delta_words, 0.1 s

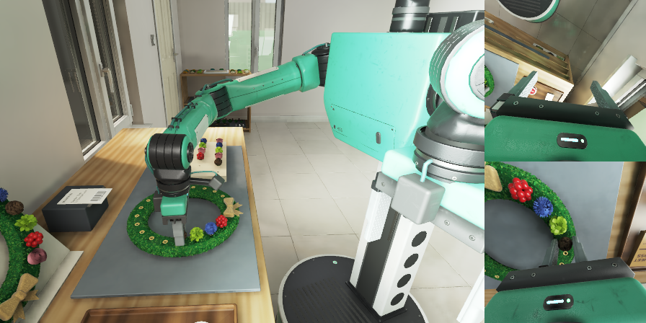R -140 424 497, 0 100 0, 12 0 -99, 28. L 193 232 225, 0 100 0, 35 0 -94, 110. Base. Camera 485, 0 43 90, 100 -1 0

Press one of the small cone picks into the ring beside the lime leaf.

R down 4 near 1 tipaway 0 close 28 L right 0 B500500500
